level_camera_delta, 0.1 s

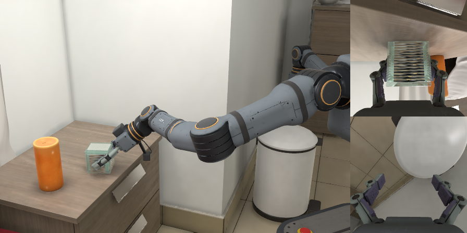R 524 624 1685, 0 100 0, -92 0 -40, 106. L -242 623 1179, -77 64 5, -6 0 -100, 71. Camera 657, 0 37 93, 100 0 0

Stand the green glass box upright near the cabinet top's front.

R500500500500500500500 L500507497500499500491
